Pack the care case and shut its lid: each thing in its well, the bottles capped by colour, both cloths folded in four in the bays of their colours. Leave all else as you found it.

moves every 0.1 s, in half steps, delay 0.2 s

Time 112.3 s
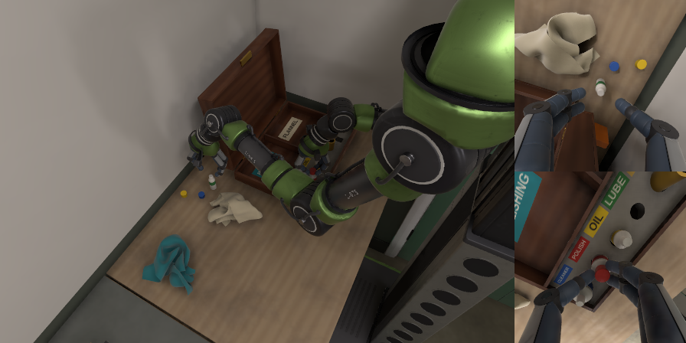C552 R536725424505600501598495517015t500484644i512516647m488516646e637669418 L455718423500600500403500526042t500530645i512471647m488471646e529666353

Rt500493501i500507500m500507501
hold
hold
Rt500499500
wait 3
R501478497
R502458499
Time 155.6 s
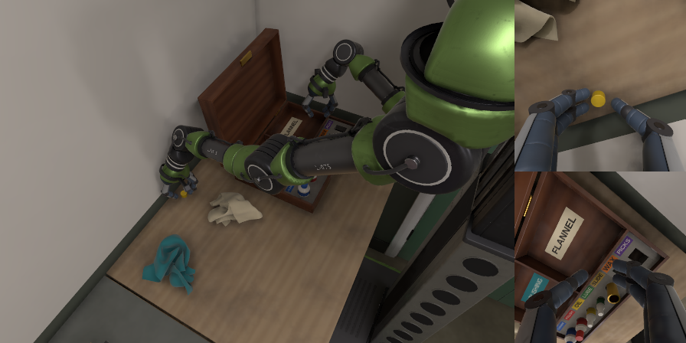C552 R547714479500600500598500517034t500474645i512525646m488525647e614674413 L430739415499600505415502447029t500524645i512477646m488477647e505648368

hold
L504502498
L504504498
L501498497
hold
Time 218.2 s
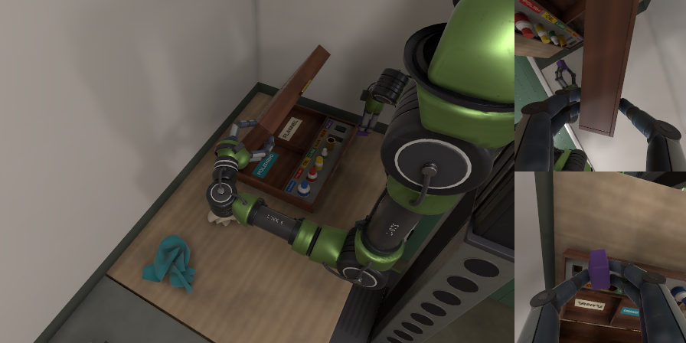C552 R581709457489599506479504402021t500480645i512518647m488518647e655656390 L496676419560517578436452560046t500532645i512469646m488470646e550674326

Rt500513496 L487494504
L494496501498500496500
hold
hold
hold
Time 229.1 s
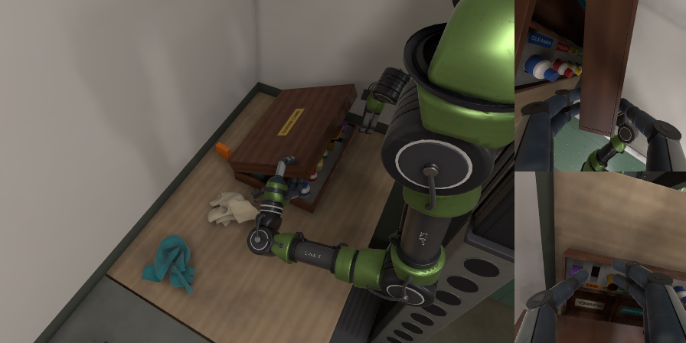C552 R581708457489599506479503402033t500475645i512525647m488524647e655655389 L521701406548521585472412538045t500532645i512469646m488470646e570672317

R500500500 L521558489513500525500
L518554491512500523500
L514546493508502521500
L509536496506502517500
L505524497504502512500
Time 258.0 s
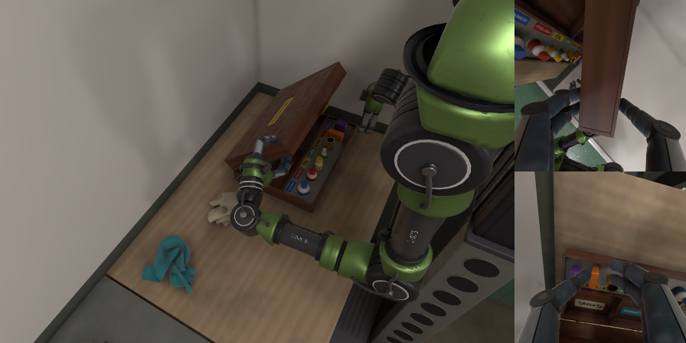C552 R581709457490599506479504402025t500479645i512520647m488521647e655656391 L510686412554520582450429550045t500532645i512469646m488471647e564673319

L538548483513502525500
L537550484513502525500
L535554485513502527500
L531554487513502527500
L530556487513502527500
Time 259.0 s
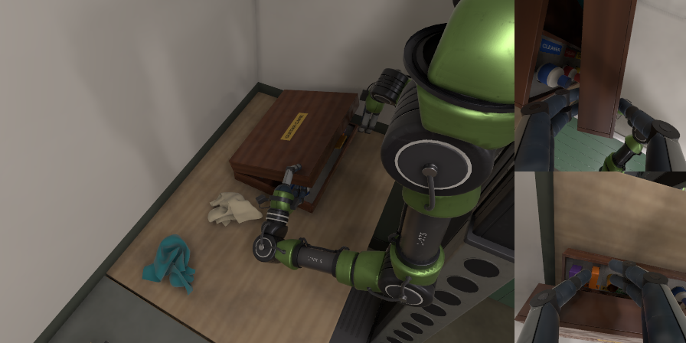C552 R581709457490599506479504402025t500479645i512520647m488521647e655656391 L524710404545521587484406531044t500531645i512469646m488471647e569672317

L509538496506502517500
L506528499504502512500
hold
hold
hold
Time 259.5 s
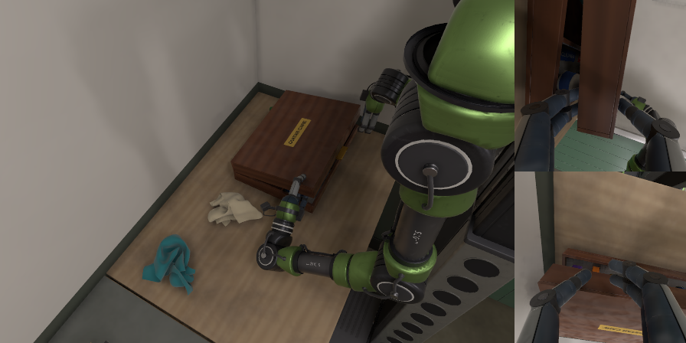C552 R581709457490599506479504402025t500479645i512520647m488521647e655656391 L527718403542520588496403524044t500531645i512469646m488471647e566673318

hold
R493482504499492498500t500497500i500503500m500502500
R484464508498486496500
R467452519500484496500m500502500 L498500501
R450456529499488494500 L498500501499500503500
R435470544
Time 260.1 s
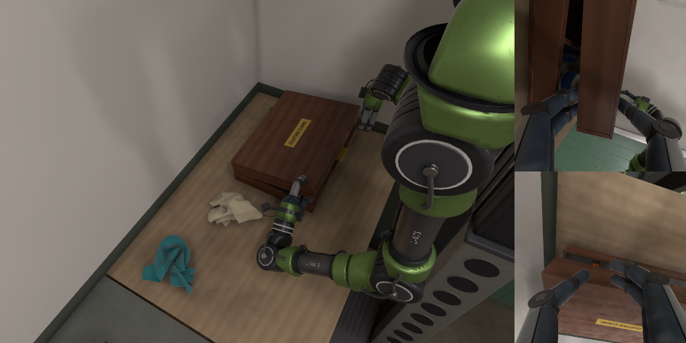C552 R580706458490599505483504402028t500477646i512522647m488522647e654657391 L527719403542520588497403524044t500531645i512469646m488471647e565673319

R426484553498500496500
R422492559499504498500
R420496560499506498500
R420498560497508499500
R422500559497508499500
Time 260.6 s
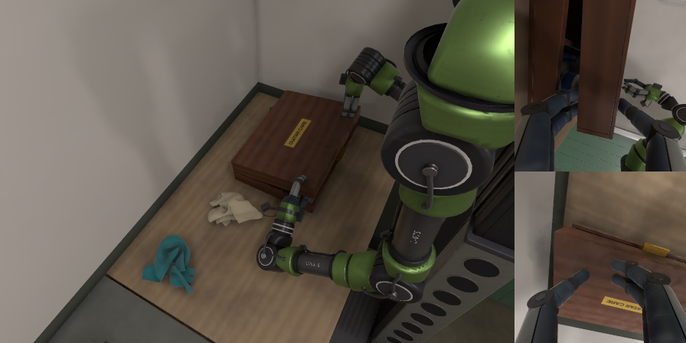C552 R565700468493600504486503401030t500476646i512523647m488523647e637667401 L527719403542520588497403523044t500531645i512469646m488471647e565673319

R422502559499510498500
R423506561498510496500
R421510562498512496500
R422512563498512496500
R425512564498514496500
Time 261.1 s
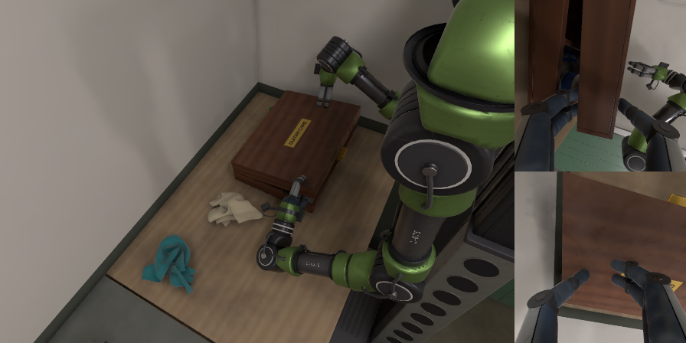C552 R549701480495600503481502402030t500476646i512523647m488523647e616674415 L527719403542520588497403523044t500531645i512469646m488471647e565673319

R427512563497514495500
R427512563497514495500
R424512563497514495500
R424512563498514496500
R425510560498514496500
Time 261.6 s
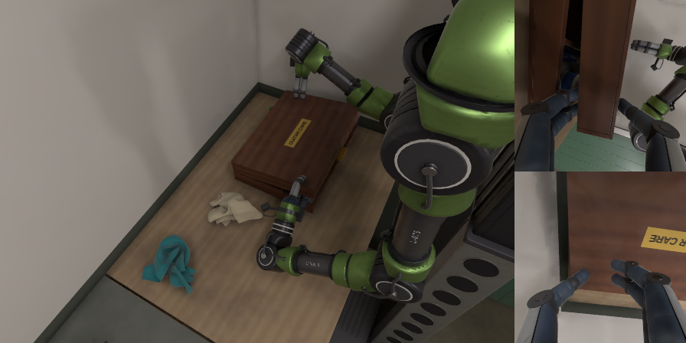C552 R532704494499600501471501404030t500476646i512523647m488523647e595673430 L527719403542520588497403523044t500531645i512469646m488471647e565673319

R425510560498514496500
R427512559498514496500
R433522554498512496500
R445536546498512496500
R464558531498508496500
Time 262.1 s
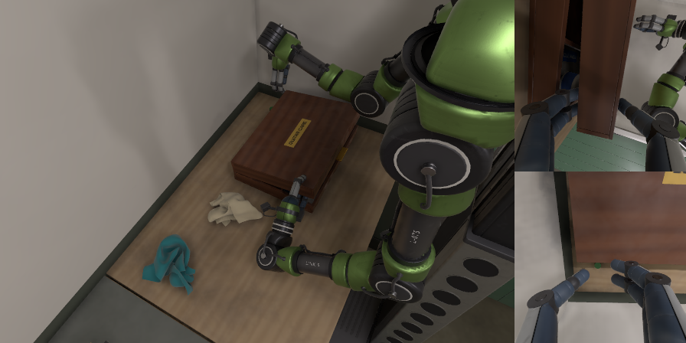C552 R514707509503600498460500408030t500476646i512523647m488523647e576666443 L527719403542520588497403523044t500531645i512469646m488471647e565673319

R480576519498506496500
R491582509498504496500
R496576504499504498500
R498560501
R499544498500502500500
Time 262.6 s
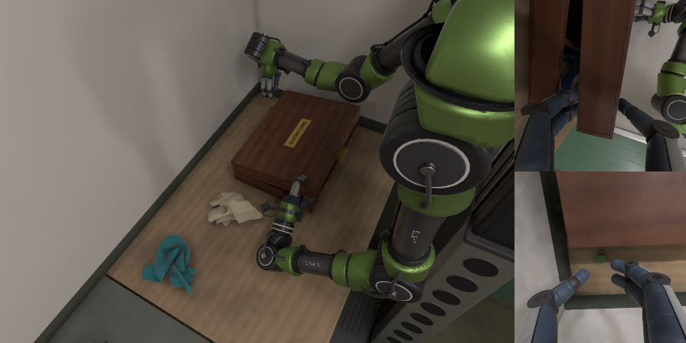C552 R508721515507600496455499411030t500476646i512523647m488523647e566658451 L527719403542520588497403523044t500531645i512469646m488471647e566673319

R499524498
hold
R500502500
R502500499
hold
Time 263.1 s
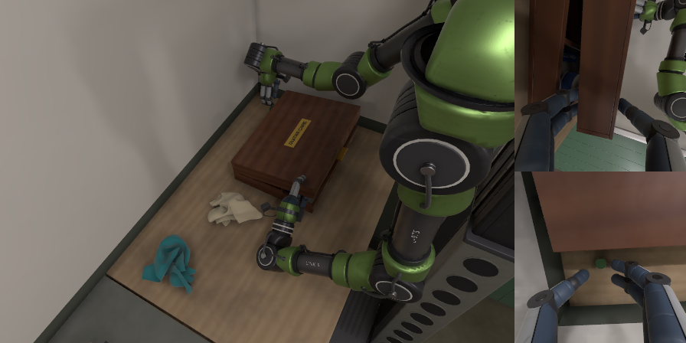C552 R507729515507600495453499411030t500476646i512523647m488523647e564656453 L527719403542520588497403523044t500531645i512469646m488471647e566673319

hold
R502502499
R502508499503502501500
R502512499
R502514499
R502512499
R500512500501500502500
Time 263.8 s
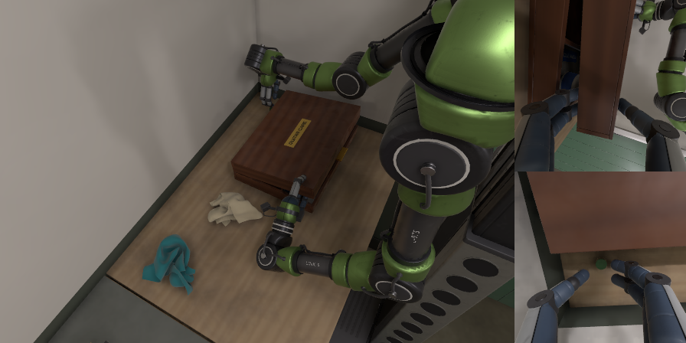C552 R507730515507600496453500412030t500476646i512523647m488523647e564656452 L527719403542520588497403523044t500531645i512469646m488471647e565673319

R502512499
R502512499
R502512499
R502512499
R502514499
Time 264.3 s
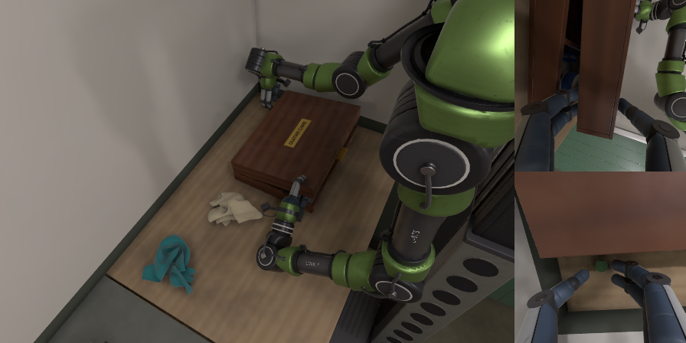C552 R507733515506600497453500412030t500476646i512523647m488523647e563656453 L527719403542520588497403523044t500531645i512469646m488471647e565673319

R502514499
R501512497
R501512497
R501512497
R502510499
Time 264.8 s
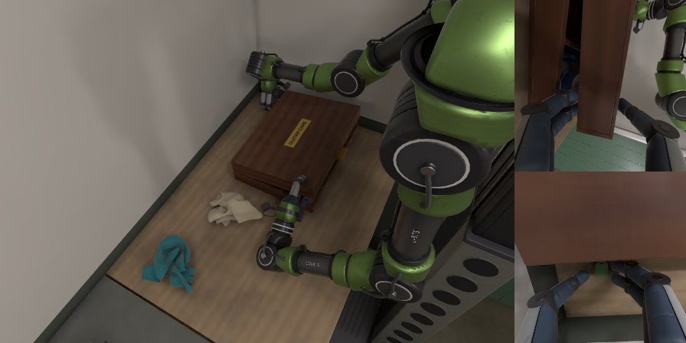C552 R507736515506600497453500412030t500476646i512523647m488523647e562655453 L527719403542520588497403523044t500531645i512469646m488471647e565673319

R502508499
R502506499
R502504499
R500504500
hold
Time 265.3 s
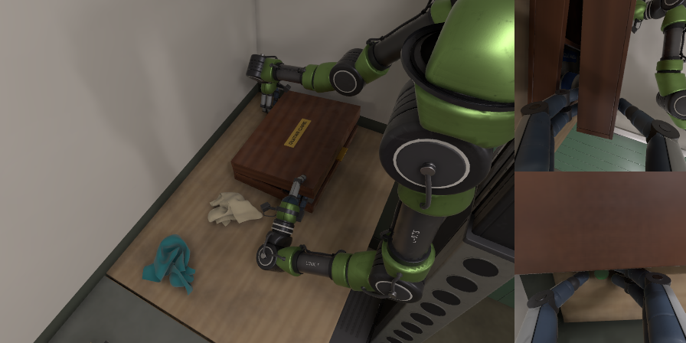C552 R507739515506600497453500412030t500476646i512523647m488523647e562655454 L527719403542520588497403523044t500531645i512469646m488471647e565673319

R502504499
R502504499
R502506499
R502498499 L502498499500502500500
hold
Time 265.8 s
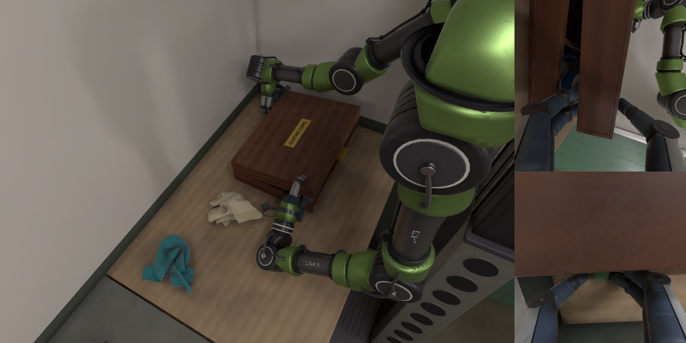C552 R507740515506600497453500412030t500476646i512523647m488523646e561654454 L527719403542520588497403523044t500531645i512469646m488471647e565673319

hold
Lm500509498
Rm500501501
hold
Rt500505500i500494499m500496500
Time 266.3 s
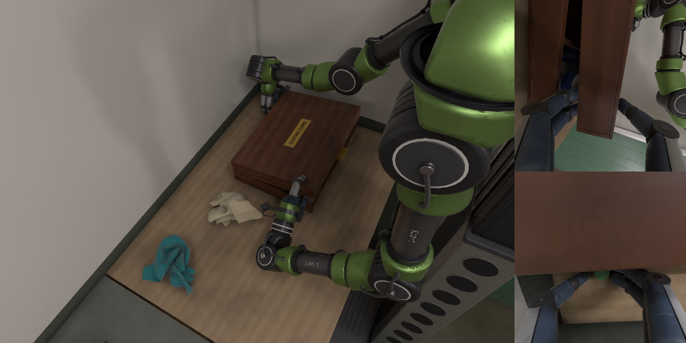C552 R507740515506600497453500412030t500476645i512523647m488523646e561654454 L527719403543519588497403523043t500531645i512469646m488471647e565673319

Ri500494500m500495500
Rt500505500i500494500m500494500
Rt500505500i500495500m500495500
Rt500505500i500494500m500495500
Rt500505500i500495500m500495500
Rt500500499i500499500m500495500
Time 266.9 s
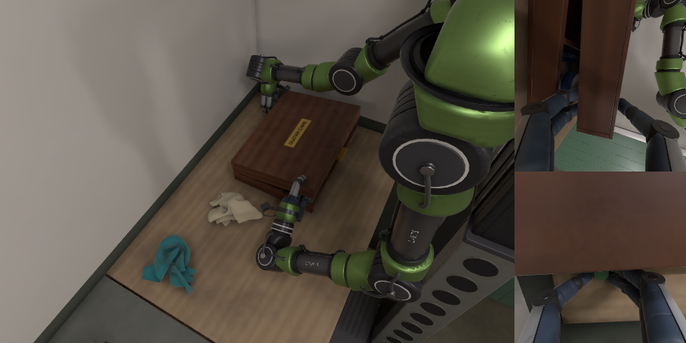C552 R507740515506600497453500412018t500482646i512517647m488518647e561654454 L527719403543519588497403523043t500531645i512469646m488471647e565673319

Rt500499500i500500499m500495500
Rt500506498i500495498m500497499
Rt500513496i500490497m500494498
Rt500517494i500487496m500491496
Rt500512495i500489496m500492496
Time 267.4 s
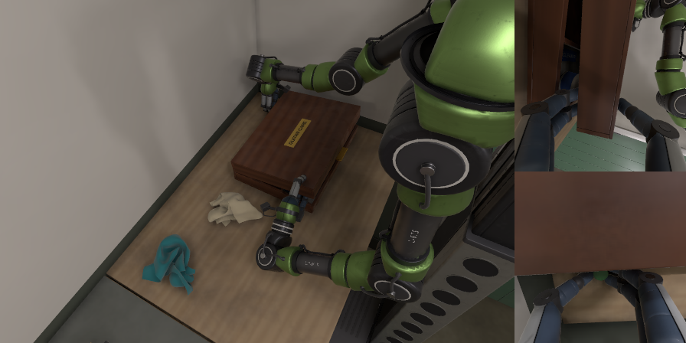C552 R507740515506600497453500412014t500483646i512515647m488513647e561654454 L527719403543519588497403523043t500531645i512469646m488471647e565673319

hold
Rt500510496
Rm500492497
hold
hold
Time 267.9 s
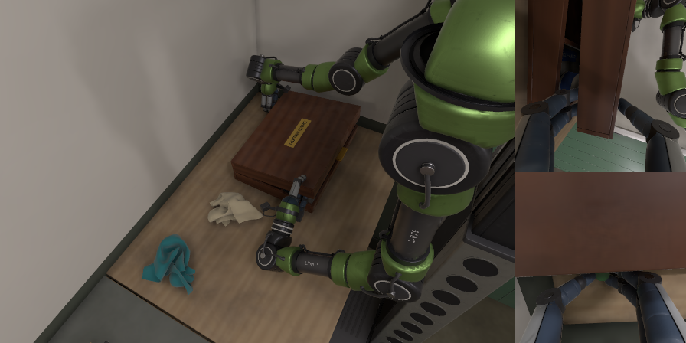C552 R507740515506600497453500412011t500486645i512514647m488513646e561654454 L527719403543519588497403523043t500531645i512469646m488471647e565673319

hold
hold
R504496498
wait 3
R502482499
R502464499
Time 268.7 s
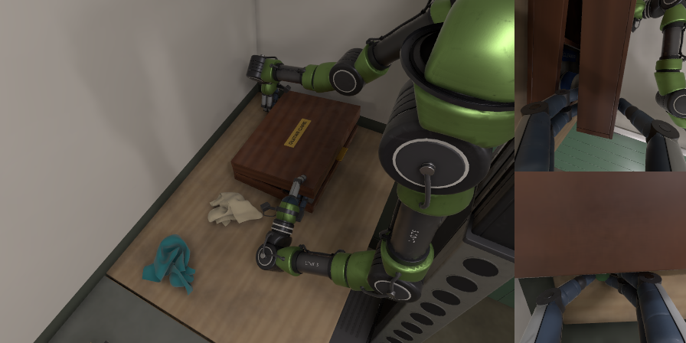C552 R507740515506600497453500412011t500486645i512514647m488513646e562655454 L527719403543519588497403523043t500531645i512469646m488471647e565673319

R502444499
R502432499
R503426496
R503422496t500512495i500488495m500491496
R504422496t500513495i500487495m500490496
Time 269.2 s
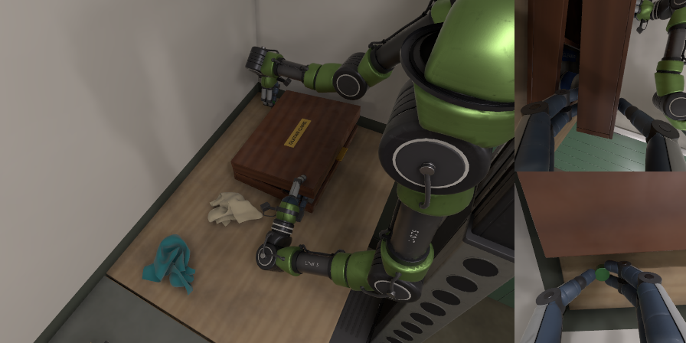C552 R507730515506600497453500412011t500486645i512514647m488513646e564657452 L527719403543519588497403523043t500531645i512469646m488471647e565673319

R504424496t500515493i500485494m500489495
R506430495t500515494m500489496
R506438495i500486494
R506450495t500514494
R504464496t500509496i500489496m500492497
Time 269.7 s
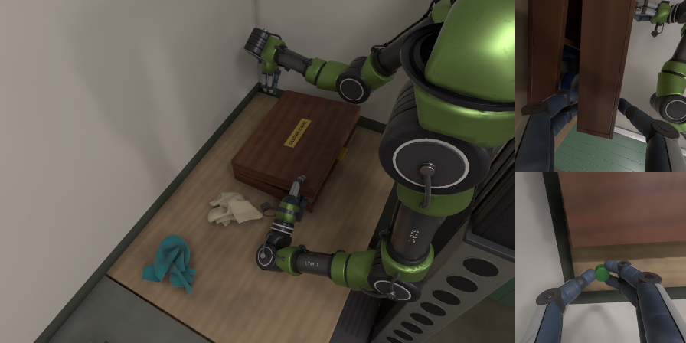C552 R508714515506600497453500412010t500486645i512514647m488513646e567659450 L527719403543519588497403523043t500531645i512469646m488471647e565673319

R503478496
hold
Rt500510496i500490496
hold
hold
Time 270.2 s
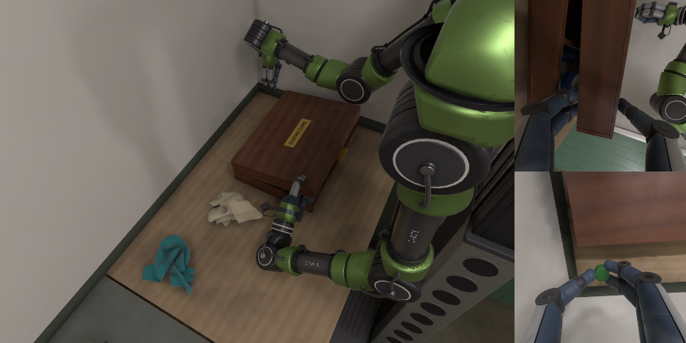C552 R508708514506600497453500412011t500486645i512514647m488513646e567659450 L527719403543519588497403523043t500531645i512469646m488471647e565673319

R518494487501496502500
R533490472502492504500
R555486457503486505500
R567480446503484505500
R575478440503482505500t500511496i500489496
R576476437503482505500t500513495i500488495m500490496
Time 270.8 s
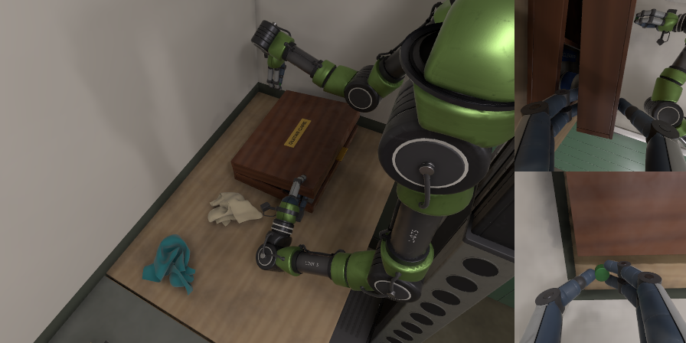C552 R514707509504600498458500409011t500486645i512514647m488513646e572663446 L527719403543519588497403523043t500531645i512469646m488471647e565673319

R576478437503482505500t500514495i500486495m500489496
R577480435503482505500t500515494i500486494
R578486437503482505500
R580490436503484505500
R581494437502486504500
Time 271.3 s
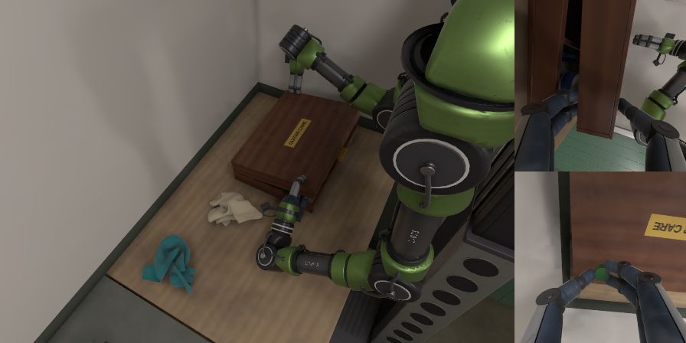C552 R529702497500600501469501405010t500486645i512513647m488513646e591672433 L527719403543519588497403523043t500531645i512469646m488471647e565673319

R581496437502488504500
R578498437501488502500
R578498437501490502500
R578496437501488502500
R578496437502488504500
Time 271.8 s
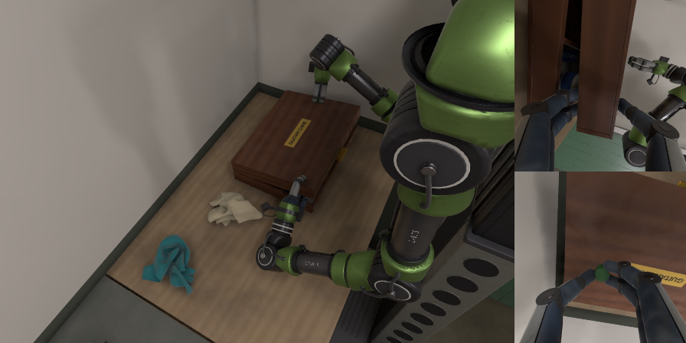C552 R547701482496600503480502402010t500486645i512513647m488513646e611674419 L527719403543519588497403523043t500531645i512469646m488471647e565673319

R578496437502488504500
R578498437502490504500
R578500437504490503500
R579502438
R577508444501498502500
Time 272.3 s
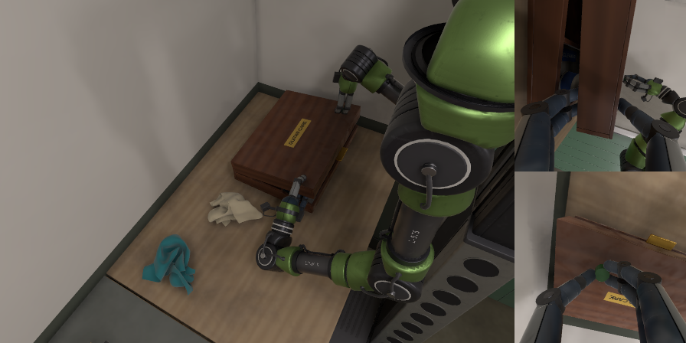C552 R564701469494600504489503401010t500486645i512513647m488513646e632670404 L527719403543519588497403523043t500531645i512469646m488471647e565673319

R574516452499504503500
R556526465500512504500
R540532478500516504500
R521532489500516504500
R513526494500514504500
